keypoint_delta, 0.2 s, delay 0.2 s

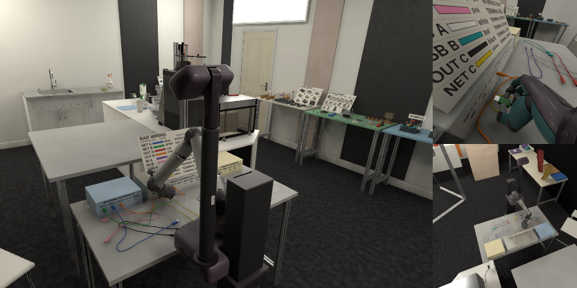R -270 861 1423, -28 86 42, 79 -4 61, 5, tips 19 31 107, 18 57 110, 6 45 63, -10 43 56, -22 42 51. Base. Camera 901, 1 34 94, 100 -4 0

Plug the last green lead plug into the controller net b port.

R495501509509505495501506490t499504496i502490494m500499501r500500500l500500500 B500500500
